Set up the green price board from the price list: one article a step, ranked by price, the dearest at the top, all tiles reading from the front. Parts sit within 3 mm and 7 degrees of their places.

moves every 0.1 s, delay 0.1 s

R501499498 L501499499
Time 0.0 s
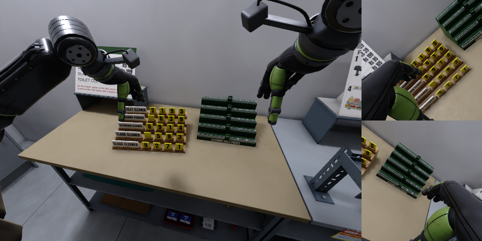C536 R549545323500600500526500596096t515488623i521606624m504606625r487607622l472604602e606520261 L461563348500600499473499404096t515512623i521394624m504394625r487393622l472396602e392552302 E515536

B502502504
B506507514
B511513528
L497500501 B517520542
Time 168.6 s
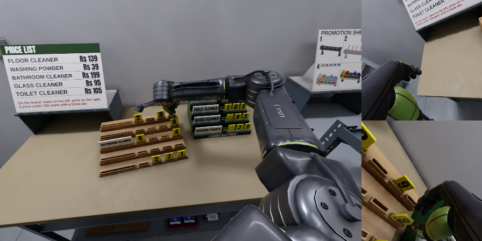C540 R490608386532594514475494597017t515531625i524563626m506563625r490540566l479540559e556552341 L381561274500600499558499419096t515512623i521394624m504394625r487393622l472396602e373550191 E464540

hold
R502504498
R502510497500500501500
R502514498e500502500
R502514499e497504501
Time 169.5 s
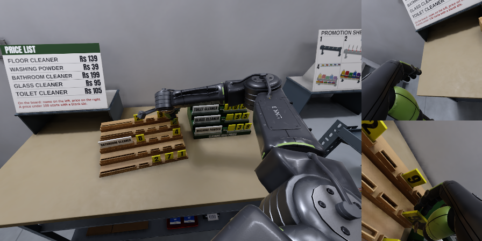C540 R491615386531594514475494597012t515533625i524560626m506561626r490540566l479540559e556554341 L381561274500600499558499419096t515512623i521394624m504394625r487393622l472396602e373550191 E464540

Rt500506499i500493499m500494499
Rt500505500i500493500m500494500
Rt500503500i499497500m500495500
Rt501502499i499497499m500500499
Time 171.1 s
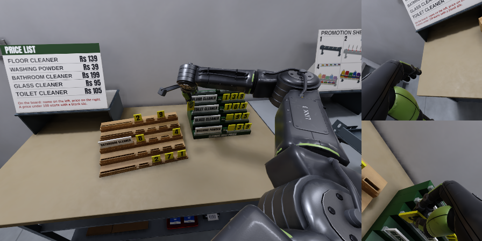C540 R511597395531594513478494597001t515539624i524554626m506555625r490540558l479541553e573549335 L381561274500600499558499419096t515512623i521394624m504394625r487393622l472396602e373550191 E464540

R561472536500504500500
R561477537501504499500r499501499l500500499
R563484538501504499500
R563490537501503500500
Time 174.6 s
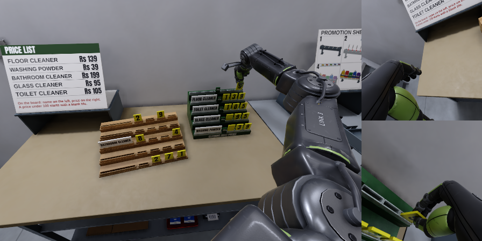C540 R580591433531595508496493600001t514539624i524554626m506555625r490543556l478542551e582552330 L381561274500600499558499419096t515512623i521394624m504394625r487393622l472396602e373550191 E464540

R500501498
hold
hold
Rt501508497i499495498m500497499
R500498498t501503499i500498499m500499499
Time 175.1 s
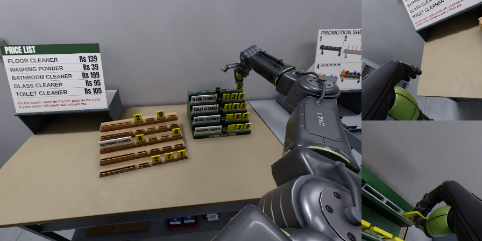C540 R580593433531595508496493600001t514539624i524553626m506555625r490543556l478542551e582552330 L381561274500600499558499419096t515512623i521394624m504394625r487393622l472396602e373550191 E464540

Rt500499500i500501500m500501500
R500495497t500497500i500503500m500503500
R500487497t500495500i499505500m500505500
R496479497t500495500i499507500m500505500r500498504l500499503
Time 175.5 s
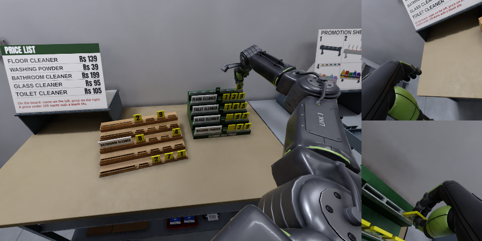C540 R580593433531595508496493600003t514537624i525555626m507556625r490543556l478542551e582552330 L381561274500600499558499419096t515512623i521394624m504394625r487393622l472396602e373550191 E464540

R479481495t500497500i500505500m500503500
R460488492500499500500t501497500i500505500m500503500r500498507l501498506e495493501
R444493489500498500500i500502500r500500504e492492503
R436495486500497499500r500500504l500500503
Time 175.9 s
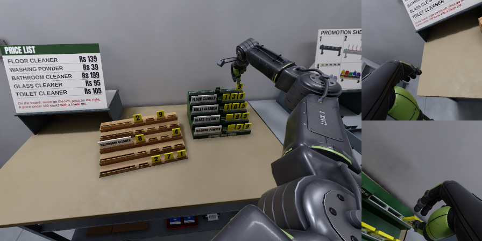C540 R571586431531595509495492600014t514532624i524561626m507561625r490541560l478540554e581550331 L380561274500600499558499419096t515512623i521394624m504394625r487393622l472396602e372551191 E464540

R430497484499497500500r500500502l500500502
R430498483499497500500r500500502
R430501480500496500500r500500502
R433505477500495500500l501500501e477495509
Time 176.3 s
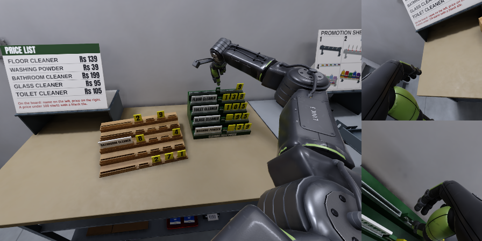C540 R543585425531594510491493599017t515531624i524563626m507563625r490541564l478539558e575548334 L381562274500600499558499419096t515512623i521394624m504394625r487393622l472396602e373551191 E464540

R434509474499495499500r500499501e474496509
R437512471499495499500r500499501e471497510
R438515469500496500500e471500509
R439516468500496500500e469501508
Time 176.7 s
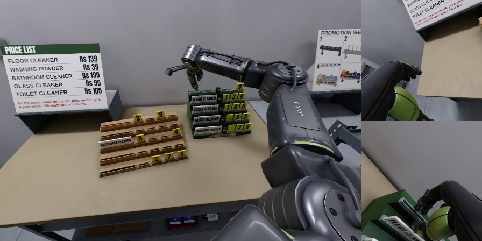C540 R515589415532594512484493598017t515531624i524563626m507563625r490540566l479539559e564546338 L381561274500600499558499419096t515512623i521394624m504394625r487393622l472396602e373550191 E464540

R444516470499496500500e467501507
R450515473499497500500
R456514476500497500500
R463512480
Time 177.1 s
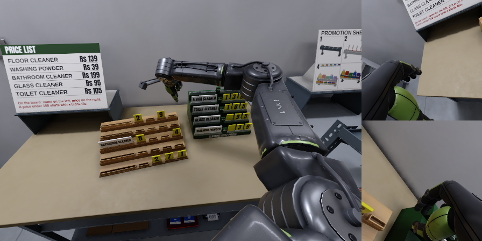C540 R490596403532594513479494598017t515531624i524563626m507563625r490540566l479539559e551547341 L381561274500600499558499419096t515512623i521394624m504394625r487393622l472396602e373550191 E464540

R471510484500498500500
R477508488
R485507491
R491505494
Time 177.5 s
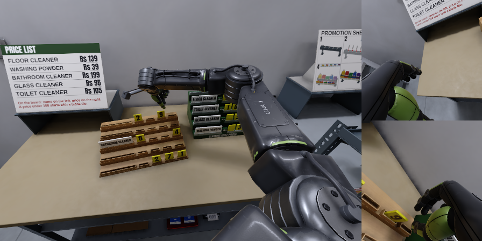C540 R477601396532594514476494597017t515531624i524563626m507563625r490540566l479539559e541549342 L381561274500600499558499419096t515512623i521394624m504394625r487393622l472396602e373550191 E464540

R496502497
hold
hold
hold
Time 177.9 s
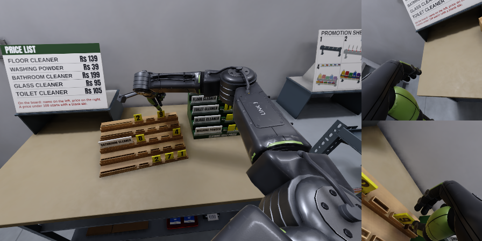C540 R474603394532594514476494597017t515531624i524563626m507563625r490540566l479539559e538550342 L381561274500600499558499419096t515512623i521394624m504394625r487393622l472396602e373550191 E464540

hold
R502499500
R503499501
R502499501500499500500
hold
R501499499
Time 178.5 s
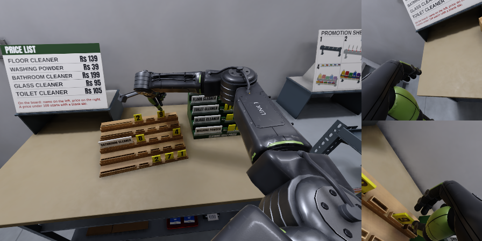C540 R474603395532594514475494597017t515531624i524563626m507563625r490540566l479539559e539550342 L381561274500600499558499419096t515512623i521394624m504394625r487393622l472396602e373550191 E464540

hold
R501500499e497498500
R501505499e498500500
R502510499500500501500e501502500
R502514499e499507501
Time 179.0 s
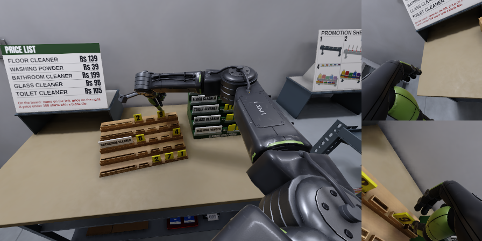C540 R474604395532594514475494597017t515531624i524563626m507563625r490540566l479539559e539549342 L381561274500600499558499419096t515512623i521394624m504394625r487393622l472396602e373550191 E464540

R502514499e497508501
R501511499
R501507499t500504500i500494499m500496500
R500503499
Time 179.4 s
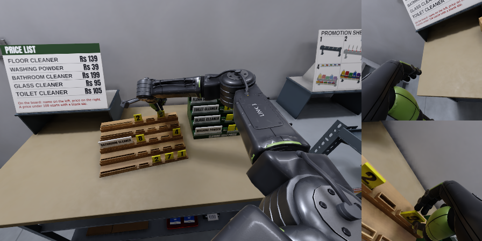C540 R475610395531594514475494597017t515531624i524563626m507563625r490540566l479539559e539552342 L381561274500600499558499419096t515512623i521394624m504394625r487393622l472396602e373550191 E464540

Rt500504500i500494500m500496500
Rt500504500i500496500m500496500
Rt500504500i500496500m500496500
Rt500504500i500495500m500496500
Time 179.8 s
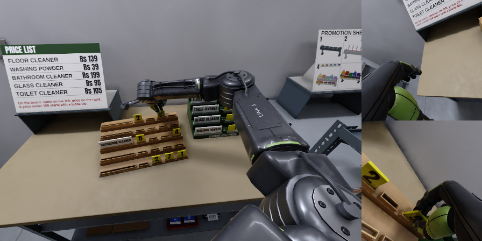C540 R474611395531594514475494597007t515535624i524556625m507558625r490540566l479539559e539553342 L381561274500600499558499419096t515512623i521394624m504394625r487393622l472396602e373550191 E464540

Rt500504500i500497500m500496500
Rt500499500i500501500m500495500
Rt500502499i499497499m499500500
Rt500507498i499495499m499499499r500500499
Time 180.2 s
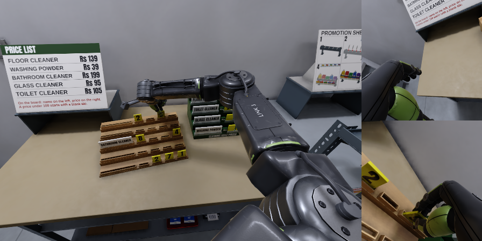C540 R474611395531594514475494597002t515537625i524554626m507554626r490540566l479539559e539553342 L381561274500600499558499419096t515512623i521394624m504394625r487393622l472396602e373550191 E464540

Rt501513496i499493498m499498498r500500497l500500497
Rm500496498
R502497499r500500497
R502488500i498494498r500500497l501501498
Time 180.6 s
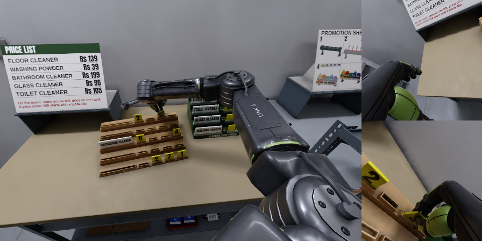C540 R474611395531594514475494597001t515538624i525553626m506555625r490540564l479539557e539553342 L381561274500600499558499419096t515512623i521394624m504394625r487393622l472396602e373550191 E464540

R505479501l501501498
R522476506r500500497l501501498
R542478512499501500500r500500497l500500498
R558479517e545492495
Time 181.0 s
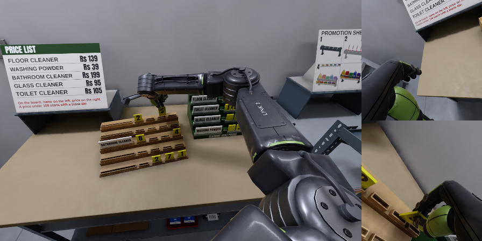C540 R478604396531594514475493597001t515538624i524553626m506555625r490540561l479540555e543550342 L381561274501600499558499419096t515512623i521394624m504394625r487393622l472396602e374550191 E464540

R566478519500502500500r500501497l500500498e550492491
R569476520e550495488
R568475520500503500500e545498486
R568475521500504500500r499501499l500501499e539498485
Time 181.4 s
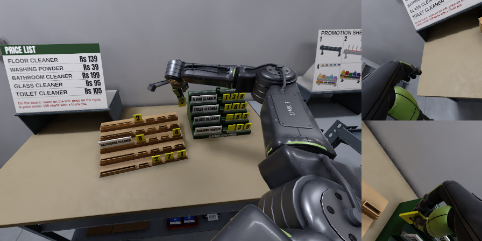C540 R501597402531594513477494597001t515538624i524553626m506555625r490540558l479540553e564547338 L381561274500600500558499419096t515512623i521394624m504394625r487393622l472396602e373550191 E464540

R567475522500504500500
R567478525500504499500
R565483527500504499500r500502499
R562491528500503500500
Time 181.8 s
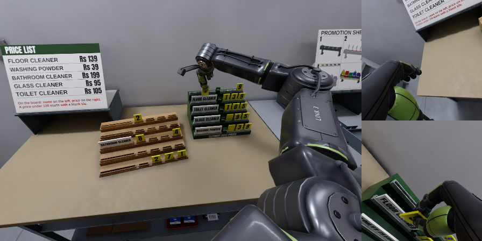C540 R533585414532594511483494598001t515538624i524553626m506555625r490541557l478541551e578547332 L381561274500600499558499419096t515512623i521394624m504394625r487393622l472396602e373550191 E464540

R556497527501502500500
R549500524501502499500
R541501521e498499501
R531503516501501500500
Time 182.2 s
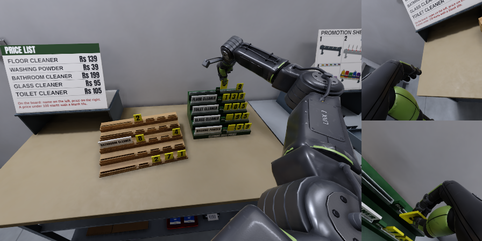C540 R557584425532594509487495599001t515538624i524553626m506555625r490543556l478541551e582549330 L381561274500600499558499419096t515512623i521394624m504394625r487393622l472396602e373550191 E464540

R524503511
R516503507i498493497
R510502504
R504501501
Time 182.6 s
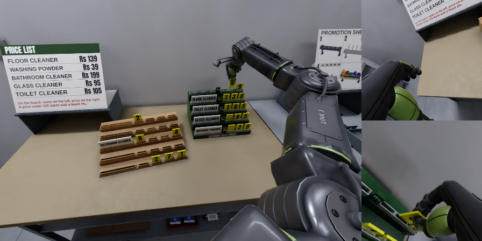C540 R568586431532594509488494599001t515538624i524553626m506555625r490543556l478541551e581549331 L381561274500600499558499419096t515512623i521394624m504394625r487393622l472396602e373550191 E464540

hold
hold
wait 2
R499498498
R498497498
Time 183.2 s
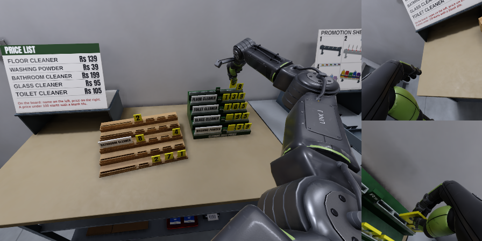C540 R569587432532594510488494599001t515538624i524553626m506555625r490543556l478541551e580549331 L381561274500600499558499419096t515512623i521394624m504394625r487393622l472396602e373550191 E464540

hold
hold
hold
R499499498501502500500
R499501498502504500500
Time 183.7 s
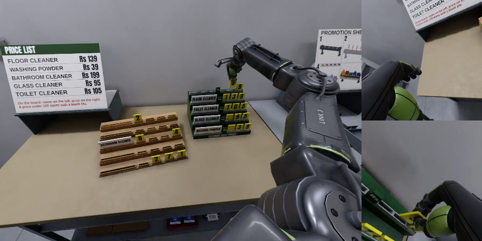C540 R569586432532594510488494599001t515538624i524553626m506555625r490543556l478541551e580549331 L381561274500600499558499419096t515512623i521394624m504394625r487393622l472396602e373550191 E464540

R500503498502505500500
R500504498
R500504498
R500504499
